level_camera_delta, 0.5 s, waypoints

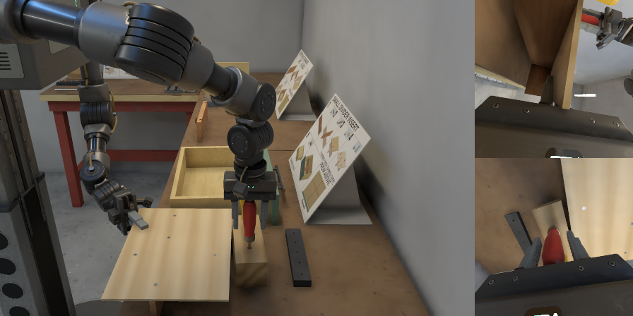R 27 511 750, 0 100 1, -100 0 2, 50. L -236 581 831, 63 0 -77, 0 -100 0, 5. Base. Camera 1469, 0 42 91, 100 0 0

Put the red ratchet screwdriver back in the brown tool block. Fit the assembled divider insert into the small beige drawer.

R491404474504506502486 L489474503500500500495 B500500500
